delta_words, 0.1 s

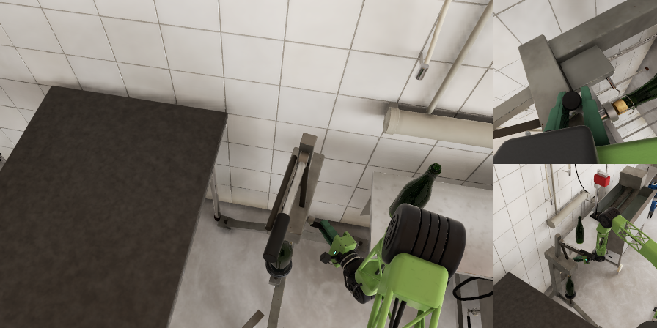R 248 1245 541, -44 18 88, -9 97 -24, 19. Base. Camera 1342, 0 85 53, 100 0 0

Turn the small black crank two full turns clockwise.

R left 3 down 1 near 1 tipaway 0 close 8 B500500500
